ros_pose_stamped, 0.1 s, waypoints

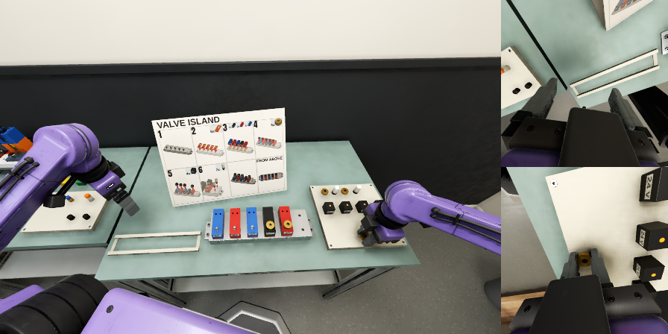R 433 -265 32, 0 0 -100, 96 29 0, 24. L 311 436 148, 0 0 -100, -32 -95 0, 92. Base. Head 14 49. Camera 126 19 611, 64 16 -75, 25 -97 0
right_pose: {position: {x: 0.4329, y: -0.2650, z: 0.0319}, orientation: {x: -0.596, y: -0.803, z: -0.002, w: 0.001}}
right_gripper: {position: 0.0237}
left_pose: {position: {x: 0.3113, y: 0.4364, z: 0.1478}, orientation: {x: -0.987, y: 0.162, z: 0.000, w: 0.001}}
left_gripper: {position: 0.0918}
base: {forward: 0.0000, left: 0.0000, turn_left: 0.000}
head: {pan: 0.249, tilt: 0.848}

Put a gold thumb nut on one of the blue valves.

right_pose: {position: {x: 0.4328, y: -0.2651, z: 0.0321}, orientation: {x: -0.600, y: -0.800, z: -0.002, w: -0.002}}
right_gripper: {position: 0.0157}
left_pose: {position: {x: 0.3115, y: 0.4368, z: 0.1475}, orientation: {x: -0.987, y: 0.162, z: 0.000, w: 0.001}}
base: {forward: 0.0000, left: 0.0000, turn_left: 0.001}
head: {pan: 0.245, tilt: 0.848}
